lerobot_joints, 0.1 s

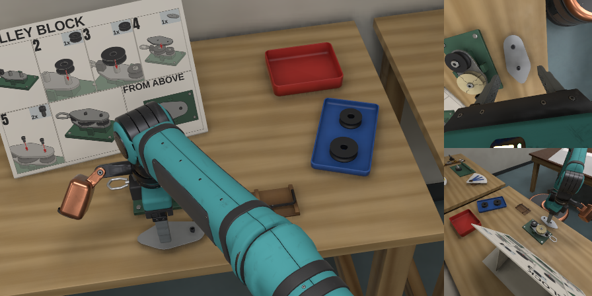R joints 41 3 102 0 74 -66, 532 -406 904, 0 0 -100, -42 91 0, 78. Base. Camera 154 231 1877, 25 -63 -74, -95 -30 -6
{"j1.pos": 40.8, "j2.pos": 3.2, "j3.pos": 102.1, "j4.pos": 0.1, "j5.pos": 74.5, "j6.pos": -65.7, "grip.pos": 71, "forward.pos": 0.0, "left.pos": 0.0, "turn_left.pos": 0.0}

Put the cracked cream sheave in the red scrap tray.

{"j1.pos": 42.1, "j2.pos": 6.4, "j3.pos": 96.3, "j4.pos": 0.1, "j5.pos": 77.2, "j6.pos": -66.9, "grip.pos": 74, "forward.pos": 0.0, "left.pos": 0.0, "turn_left.pos": 0.0}
